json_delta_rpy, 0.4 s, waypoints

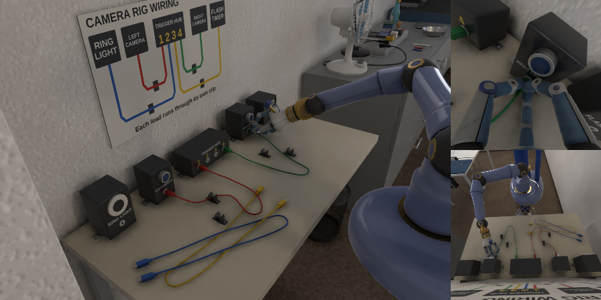R 697 -222 818, 82 28 -50, 28 -96 -8, 2, tips 0 -12 143, 2 1 138, -10 8 144. Base. Camera 72 730 1456, 53 -66 -54, -80 -60 -5

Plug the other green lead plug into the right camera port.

{"arm": {"position": {"x": 1.5, "y": 1.7, "z": -3.2}, "rotation": {"roll": 0.0, "pitch": 0.1, "yaw": 0.0}, "grip": 0.00, "thumb": {"thumb_x": 0.0, "thumb_y": 0.0, "thumb_z": -0.9}, "index": {"index_x": -0.9, "index_y": 0.1, "index_z": 0.2}, "middle": {"middle_x": 1.2, "middle_y": 0.1, "middle_z": 0.0}}, "base": {"forward": -0.2, "left": -0.2, "turn_left": 0.0}}
